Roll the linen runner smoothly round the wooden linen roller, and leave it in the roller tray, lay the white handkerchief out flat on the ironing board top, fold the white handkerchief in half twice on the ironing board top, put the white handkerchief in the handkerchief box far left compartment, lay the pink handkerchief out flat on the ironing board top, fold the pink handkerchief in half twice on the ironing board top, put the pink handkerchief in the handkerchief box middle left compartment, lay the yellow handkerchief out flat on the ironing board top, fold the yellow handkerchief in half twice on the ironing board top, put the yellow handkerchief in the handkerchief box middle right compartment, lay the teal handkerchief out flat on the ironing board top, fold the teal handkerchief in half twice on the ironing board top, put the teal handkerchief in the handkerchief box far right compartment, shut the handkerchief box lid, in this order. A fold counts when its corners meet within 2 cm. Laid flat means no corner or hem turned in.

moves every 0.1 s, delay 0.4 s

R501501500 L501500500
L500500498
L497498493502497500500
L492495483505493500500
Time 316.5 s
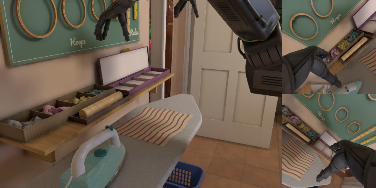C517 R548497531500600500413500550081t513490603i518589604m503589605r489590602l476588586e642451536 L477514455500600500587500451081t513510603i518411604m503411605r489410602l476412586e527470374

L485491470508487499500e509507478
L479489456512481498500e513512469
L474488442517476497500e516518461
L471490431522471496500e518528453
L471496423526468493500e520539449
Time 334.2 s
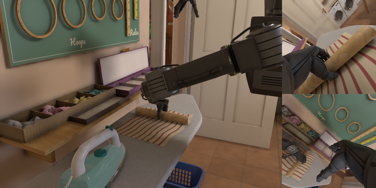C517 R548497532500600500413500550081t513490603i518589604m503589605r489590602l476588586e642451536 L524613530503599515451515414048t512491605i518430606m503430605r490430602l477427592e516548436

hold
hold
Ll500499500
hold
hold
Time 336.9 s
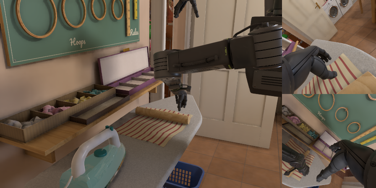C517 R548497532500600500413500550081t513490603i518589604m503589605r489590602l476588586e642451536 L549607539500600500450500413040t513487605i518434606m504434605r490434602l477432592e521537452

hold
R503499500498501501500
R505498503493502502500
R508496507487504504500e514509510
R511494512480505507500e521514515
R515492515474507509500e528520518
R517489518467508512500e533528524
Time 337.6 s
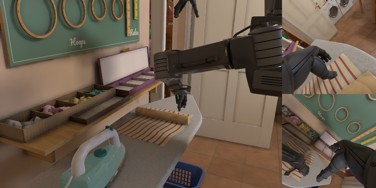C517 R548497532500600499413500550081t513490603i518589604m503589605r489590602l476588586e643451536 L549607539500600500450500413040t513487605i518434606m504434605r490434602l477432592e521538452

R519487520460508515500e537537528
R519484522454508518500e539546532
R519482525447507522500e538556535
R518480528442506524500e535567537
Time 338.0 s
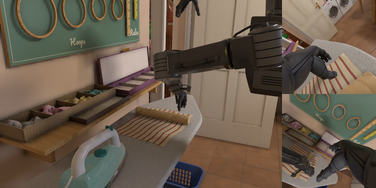C517 R550495534493598482416504553081t513490603i518589604m503589605r489590602l476588586e648455540 L549607539500600500450500413040t513487605i518434606m504434605r490434602l477432592e521538452

R516479532436504527500e529577538
R512480538431503529500e520587537
R507483543427501529500e508594536
R500490548423498528500e494601534
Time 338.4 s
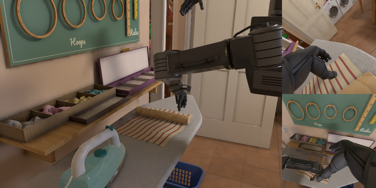C517 R555490539474578443419515556081t513490603i518589604m503590605r489590602l476588586e660467549 L549607539500600500450500413040t513487605i518434606m504434605r490434602l477432592e521538452

R490499550421495526500e477604530
R475512548419491522500e460604524
R457525540418487517500e442600517
R434537527417483509500e426592510
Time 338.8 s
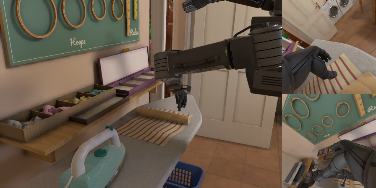C517 R559481549457513411415526545081t513490603i518589604m503590605r489590602l476588586e668492561 L549607539500600500450500413040t513487605i518434606m504434605r490434602l477432592e521538452

R403554516415484492500e415575503
R386573512419488470500e423549499
R388593513426493450500e441523499
R405616516431496435500
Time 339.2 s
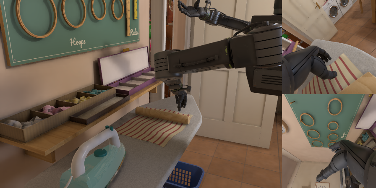C517 R554479566470432433405528514081t513490603i518589604m503590605r489590602l476588586e659523569 L549607539500600500450500413040t513487605i518434606m504434605r490434602l477432592e521538452

R426642515427498426500
R447661507421500423500e462489502
R470665493418504424500e459487500
R493652479421508427500e457483499
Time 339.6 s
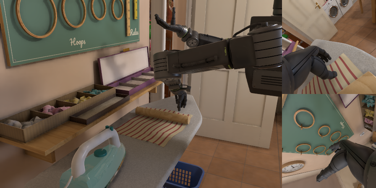C517 R523496575460408502412538472081t513490603i518589604m503590605r489590602l476588586e635542570 L549607539500600500450500413040t513487605i518434606m504434605r490434602l477432592e521538452

R514626469428512431500e458480498
R529597466437515436500e461478497
R536569466446516442500e464477497
R538545471454516448500e468477496
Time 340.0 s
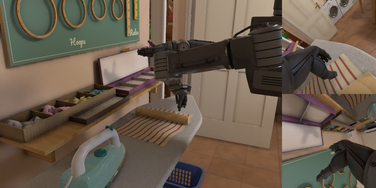C517 R501544580414483548451552430081t513490603i518589604m503590605r489590602l476588586e624541570 L549607539500600500450500413040t513487605i518434606m504434605r490434602l477432592e521538452

R536525476462515454500e472479496
R532511481469514461500e476481496
R526502485476512468500e480483496
R520497490482510475500e484486496
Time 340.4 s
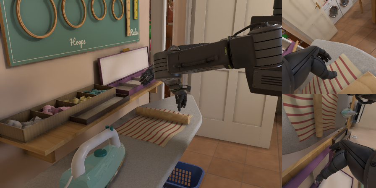C517 R507582570440571537466519408081t513490603i518589604m503590605r489590602l476588586e612535570 L549607539500600500450500413040t513487605i518434606m504434605r490434602l477432592e521538452

R514495493487508482500e488490497
R509496496492505488500e492493497
hold
hold
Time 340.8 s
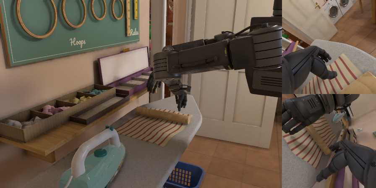C517 R520590562486599509456502410081t513490603i518589604m503590605r489590602l476588586e604527569 L549607539500600500450500413040t513487605i518434606m504434605r490434602l477432592e521538452

hold
R501500499
hold
hold
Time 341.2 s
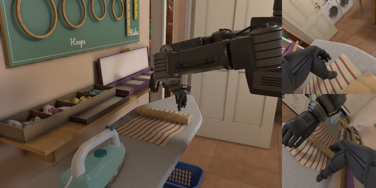C517 R523589561499600500451500413081t513490603i518589604m503590605r489590602l476588586e602526568 L549607539500600500450500413040t513487605i518434606m504434605r490434602l477432592e521538452

hold
hold
R501501498
hold
hold
R501500498
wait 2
R501500499
Rm500499500
R499506497t500505501i500495501m500495500r500495500l500497502
R495516494m500494500l500496502 L501501499
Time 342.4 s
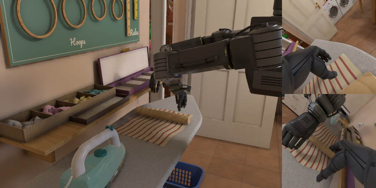C517 R523588561500600500451500413081t513490603i518589604m503590605r489590602l476588586e602526568 L549607539500600500450500413040t513487605i518434606m504434605r490434602l477432592e521538452

R493524492t500508501i500494501m500490500r500490500l500492504 L502502499e501507498
R491529492500501500500t500507500i500494500m500495500r500495500l500497502 L502503499e502510498
R492530492t500511500i500490500m500491500r500491500l500494503 L502504500e503512498
R494529493t500505500i500490500m500494500r500495500l501492503 L501505500e504512498
R496528494t500508500i500489500m500490500r500490500l501489502 L501506500e504512498
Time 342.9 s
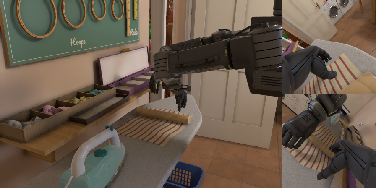C517 R522591560500600500451500413078t513494604i518584605m503584605r490585602l476584588e601526568 L549607539500600500450500413040t513487605i518434606m504434605r490434602l477432592e521538452

R497526496500500501500t500506500i500496500m500490500r500489500l500490501 L500507500e504512498
R498524497i500496500m500495500r500495500l500496500 L500508499e504512498
R500523498t500504500i500496500m500496500r500495500l500498500 L500508500e505513498
R501521498t500504500m500498500r500498500l500499500 L500509500e506513498
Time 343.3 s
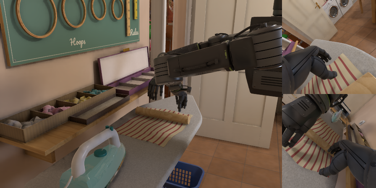C517 R520600558501600499450500413058t513504604i518573605m503575605r490576602l477576591e597531565 L549608539500600500450500413040t513487605i518434606m504434605r490434602l477432592e521541451

R501521499t500506500 L501510499e506514498
R501520499t501520497i500491499m500494499 L501511498e506514498
R500519499t500503500i500498500m500499500 L501512498e506514498
R500516498t500496500i500502500 L500511498e505512498
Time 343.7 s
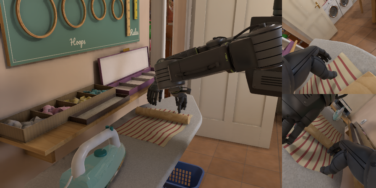C517 R519607557500600499450499413045t513510604i518567606m503567605r490567602l477569592e595536563 L549610539500600500450500413040t513487605i518434606m504434605r490434602l477432592e523544451

hold
hold
Rm500501500
R501501499
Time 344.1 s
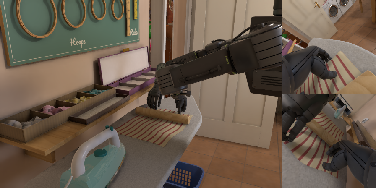C517 R519613557500600499450499413030t513521604i518562605m503564605r490566602l477568592e593539560 L549613539500600500450500413040t513487605i518434606m504434605r490434602l477432592e524549450

hold
hold
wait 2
R501501499 L501502499
R501503499 L501503499
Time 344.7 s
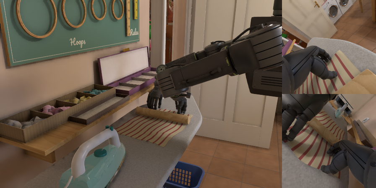C517 R519615557500600499450499413040t513513604i518566605m503566605r490566602l477568592e593541559 L549614539500600500450500413040t513487605i518434606m504434605r490434602l477432592e525550450

R501504499 L501504499
R500504499 L501504499
R500504499 L500504499
R500504499 L500504499
R501505499 L500505499
hold
R500504499t499501500
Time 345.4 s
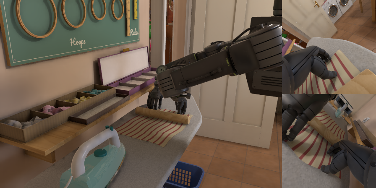C517 R519616557500600499450499413040t513513604i518566605m503566605r490566602l477568592e592541559 L549615539500600500450500413040t513487605i518434606m504434605r490434602l477432592e526551450

L500504499
hold
hold
Rt500503500i500498500m500498500r500497500l500498500 Li500501500r500503500l500502500
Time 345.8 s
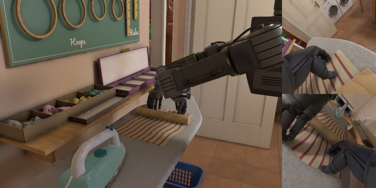C517 R519616557500600499450499413041t513512604i517565605m503565605r490566602l477568592e592542559 L549615539500600501450501413040t513487605i518435606m504434605r490434602l477432592e526551450

R500503499t501515498i500493499m500496499r500494500l500494500 Lt501487498i500507499m500503499r500507500l500507500
R500503498t502529492i500485497m500492498 L500504498t502474493i499514497m500507498
Rt504543482i499477494m500488497r500496500l500496500 L499503497t504460484i499522494m500511497
R499502497t505538480i499477492m500487497r500495500l500495500 L499503496t505461479i499524492m500513496r500504500l500504500
R500501497t503521489i500482494m500489498r500493500l500493500 L499502496t503476487i500518494m500512498r500506500l500506500
R499501496t501508497i500487496r500492500l500492500 L500502496t502488494i500515495r500507500l500507500
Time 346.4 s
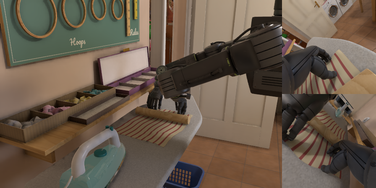C517 R519616557500600499450499413033t513517604i518563605m503563605r490562602l477564592e592542559 L549616539500600501450501413035t513483604i518437605m504436605r490438602l477436592e526551450

R499502496t498477510i501505503m500506504r500499500l500499500 L499503496t501491496i500515496r500507500l500507500
R501501500i500507503m500508504l500502500 L501501499t501493497i499514496m500503501r500506500l500506500
Ri500510503 Lt501492497m500503501r500505500l500505500
R501501501i500510503m500505502 Lt501492496i499513495m500503500r500504500l500504500
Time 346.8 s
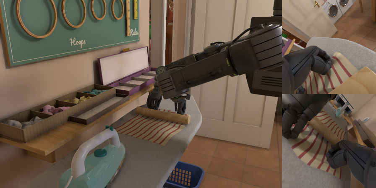C517 R519617556500600499450499413000t515546595i518551603m503549601r490556602l477557592e592542558 L549616539500600500450501413000t515455596i518448603m504450601r490444602l477442592e525552449

Rt500493501i500510502 L500501500t502490495i499514495m500504499r500504500l500504500
Rt500493501m500503501
Rt500494501i501509502 Lt502494497i500511496m500501500
Rt499495501 Lt501498500i501508498m500500501r500502500l500502500
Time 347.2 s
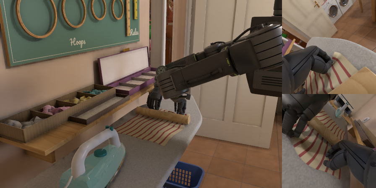C517 R519616556500600499450499413012t513528604i517552605m504554605r490556602l477557592e592542559 L549616538500600500450500413000t514455598i517452604m504454602r490451602l477450592e525551449

Ri501508501m500502501 Lt501502501i501506498m500499501
Lt500503502m500499501r500502500
Lt500504503i500504499l500501500
Lt500506503i500502499m500498501
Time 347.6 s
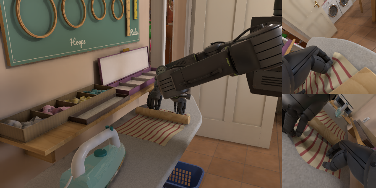C517 R519616557500600499450499413019t513523604i518555606m504556605r490556602l477558592e592542559 L549616539500600500450500413000t513456598i516453604m503455603r490454602l477453592e525551449

Lt500507503i500501500
Rm499502500 Lt500507503r500501500l500501500
Ri500505500 Lm500499501
Lt500504502i500500501
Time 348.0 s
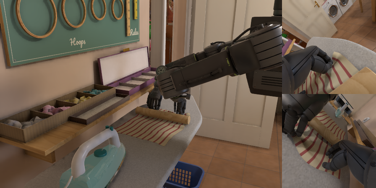C517 R519616557500600499450499413022t513523605i518557606m504556606r490556602l477558592e592542559 L549616539500600500450500413000t513458600i517453605m503454604r490456602l477455592e525551449

Ri500504500m500501500
hold
Rt499498500i499500501m501500500 Lr500501500l500501500
Rt499496500i499501501m501502500r500502500l500502500 Li501500500
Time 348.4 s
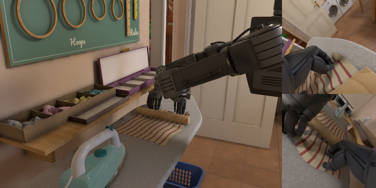C517 R519616557500600499450499413023t513522605i518558605m503557605r490556602l477558592e592542559 L549616539500600500450500413000t513464603i517454605m503453604r490457603l477456592e525551449

R500500499499500500500m500501500
R500497500t500494500i500503500m500503500r500504500l500504500
R500497500498500501500t500492500i500506500m500504500r500506500l500506500
Rt500495500i500503499m500502500r500503500l500503500 Lr500501500
R500499499498500501500t500495500i500505499m500506500r500506500l500507500
R500500499498500501500m500506500r500506500l500506500
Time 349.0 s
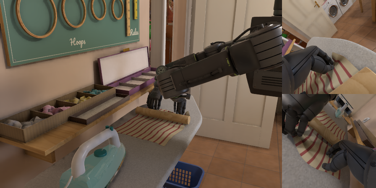C517 R519616556500600499450499413027t512520605i517560606m503558605r490558602l477559592e592542559 L549616539500600500450501413000t513466604i518455605m503453605r489458603l477457592e525551449

R500501499m500506500
Rt501499500
R500503499
R500504499
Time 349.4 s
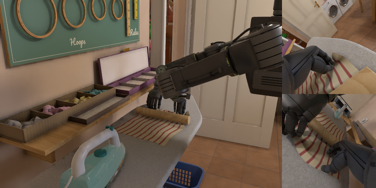C517 R518615556499600497450497413039t512513605i517565605m503563605r490564603l477566592e592542559 L549616539500600500450500413000t513467604i518455605m503453605r489459603l477457592e525551449

hold
hold
hold
hold
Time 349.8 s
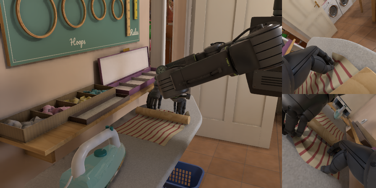C517 R518615556498600496450496413044t513512605i517567605m503568605r490568602l477569592e592543558 L549616539500600500450500413000t513467604i518455605m503453605r489459603l477457592e525551449

R500503499t499499500
hold
hold
R501504499
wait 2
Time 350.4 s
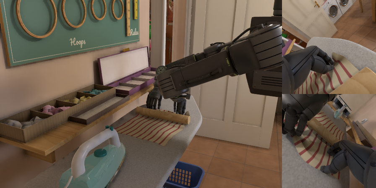C517 R518616556499600496450496413044t513511605i517567605m503568605r490568602l477569592e591543558 L549616539500600500450500413000t513467604i518455605m503453605r489459603l477457592e525551449

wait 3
Rt499503500i500498500m500499500r500495500l500496500
Rt500515498i500492499m500496499r500494500l500495500
Rt500504500i500498500m500499500r500497500l500497500
R500503499t501518497i500492499m500495499r500497500l500497500
Rt500499500i500500501m500498500r500499500l500499500
R500503498t500507499i500497500r500496500l500496500
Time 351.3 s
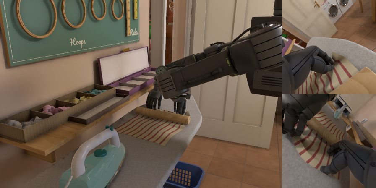C517 R518616556499600496450496414044t513511604i517567605m503568605r490567603l477568592e591543558 L549616539500600500450501413000t513467604i518455605m503453605r489459603l477457592e525551449

Rt501517496i500491498m500495499r500495500l500495500
R501503499t499498501i500501500m500499500r500501500l500501500
Rt499498502i500501501m500497501r500500499l501500500
R501502499t499492502m500499501r500501500
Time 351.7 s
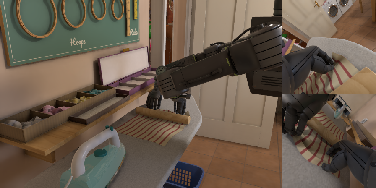C517 R518616557499600496450496413030t513519604i517560605m503563605r490562603l477564592e591543558 L549616539500600500450500413000t513467604i518455605m503453605r489459603l477457592e525551449

R501504499t499496501i500497500m500496500r500497500l500496500
Rt500505499i500495499m500498499r500494500l500494500
R501504500t502520493i500487496m500494498
Rt503531485i500482494m500491497
